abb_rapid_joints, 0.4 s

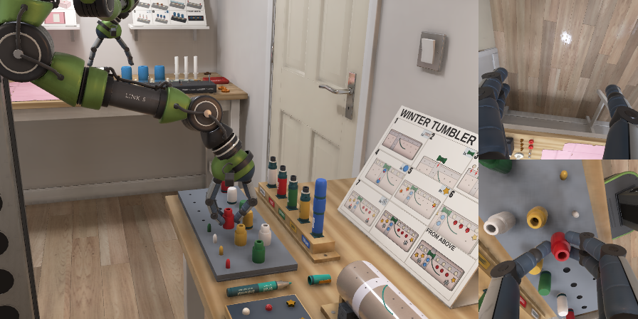R joints 5 -20 94 -15 -38 -156, 363 -260 46, -4 2 -100, -94 35 4, 16, tips 0 -16 145, 12 17 146, -12 17 146. L joints 65 32 64 -38 -110 -74, 253 741 238, 0 0 -100, -100 0 0, 126, tips 0 75 145, 12 -74 147, -12 -74 147. Torso joints 841. Base. Camera 22 -1178 519, 34 88 -33, 93 -36 2
T_ROB_R: MoveAbsJ [5.1,-20.1,94.1,-14.7,-38.4,-156.1], vmax, fine, tool0;
T_ROB_R: g_MoveTo 16.0;
T_ROB_R: Set_thumb [0.0,-16.1,144.5];
T_ROB_R: Set_index [11.5,17.2,146.5];
T_ROB_R: Set_middle [-11.5,16.8,146.3];
T_ROB_L: MoveAbsJ [64.9,31.6,63.8,-38.3,-110.1,-73.8], vmax, fine, tool0;
T_ROB_L: g_MoveTo 126.1;
T_ROB_L: Set_thumb [0.0,75.2,145.4];
T_ROB_L: Set_index [11.5,-74.1,146.5];
T_ROB_L: Set_middle [-11.5,-74.1,146.5];
Set_torso [841.5];
Set_base [0.0,0.0,0.0];

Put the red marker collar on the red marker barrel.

T_ROB_R: MoveAbsJ [5.1,-20.4,95.4,-14.3,-39.4,-156.6], vmax, fine, tool0;
T_ROB_R: g_MoveTo 1.2;
T_ROB_R: Set_thumb [0.0,-5.3,140.5];
T_ROB_R: Set_index [11.5,8.3,143.8];
T_ROB_R: Set_middle [-11.5,7.9,143.6];
Set_base [0.0,0.1,0.0];
